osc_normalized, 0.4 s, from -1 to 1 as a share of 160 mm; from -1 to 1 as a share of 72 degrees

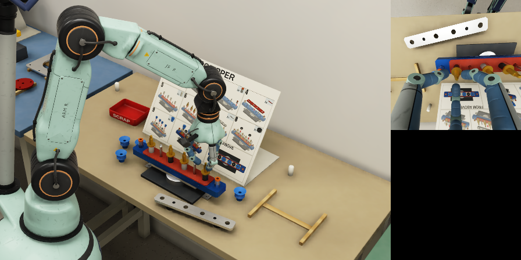R 343 -136 979, -1 0 -100, 29 96 0, 26, tips 0 -23 145, 17 10 144, -17 10 144. Base. Camera -428 -1112 1966, 49 65 -58, 81 -59 2

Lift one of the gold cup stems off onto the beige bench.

[0.020, 0.009, -0.224, -0.003, 0.004, 0.027, 0.65, 0.000, 0.026, 0.003, -0.020, -0.010, 0.003, 0.020, -0.015, 0.003, 0.000, 0.000, 0.000]
